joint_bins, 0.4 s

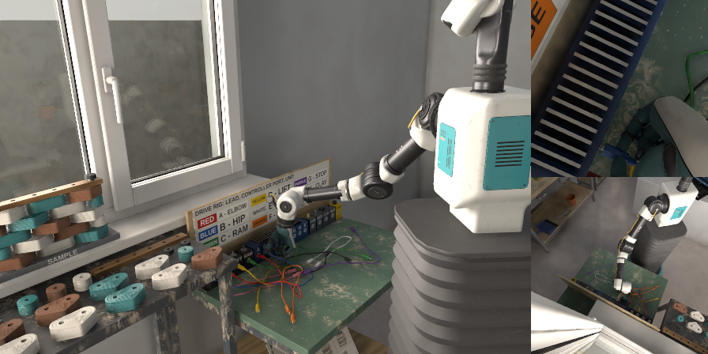R joints 19 37 52 -145 65 -58, 487 -465 32, 63 28 -72, -53 -53 -67, 0, tips 17 36 106, 19 57 108, 6 44 63, -10 42 56, -22 41 51. Torso joints 385. Base. Camera 469 944 783, 1 -95 -30, -100 0 -4

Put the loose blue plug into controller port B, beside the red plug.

153 125 94 126 137 129 0 128 128 128 128 127 127 128 129 127 127 129 127 128 128 128 128 128 128 128
